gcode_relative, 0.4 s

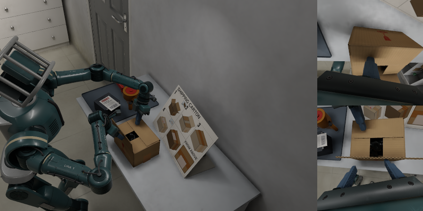R 404 -33 185, 39 28 -88, 58 -81 0, 80. L 533 61 139, -26 -29 -92, 31 -93 21, 0. Base. Camera 350 -1011 1327, 19 69 -70, 98 -22 5

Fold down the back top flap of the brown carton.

T1 G91 G1 X35.1 Y19.1 Z-28.0 A12.7 B-16.6 C4.3 S80.1
